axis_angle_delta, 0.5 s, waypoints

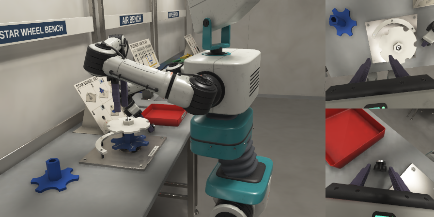R 515 -287 28, -38 -43 -82, -75 67 0, 66. L 455 40 247, -1 1 -100, 17 -99 -1, 66. Base. Camera -247 1072 629, 42 -85 -31, -90 -44 -3

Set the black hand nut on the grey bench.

right position: -0.3 -0.3 -0.6; rotation: 0.89 -0.21 -0.41 0.1; gripper: 2.6
left position: 0.0 0.0 0.0
base: 0.0 0.0 0.0
